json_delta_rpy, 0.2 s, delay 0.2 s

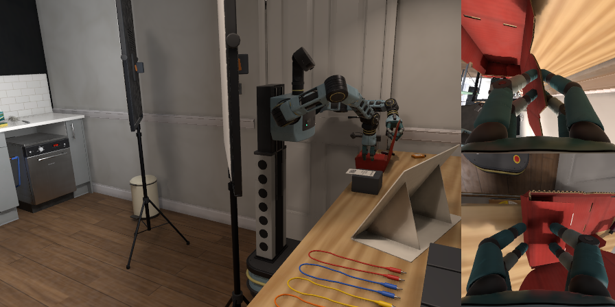R 413 74 903, -2 33 -94, -6 94 33, 34, tips 19 -25 131, 19 25 131, -19 26 131, -19 -25 131. L 502 306 961, 23 -69 -68, 96 29 3, 0, tips 19 7 131, 19 -7 131, -19 -7 130, -19 6 132. Base. Camera 742 -1769 1392, -52 82 -25, 85 53 -4

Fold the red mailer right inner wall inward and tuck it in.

{"left": {"position": {"x": -8.2, "y": 0.3, "z": 0.3}, "rotation": {"roll": 0.0, "pitch": -3.7, "yaw": 0.0}}}
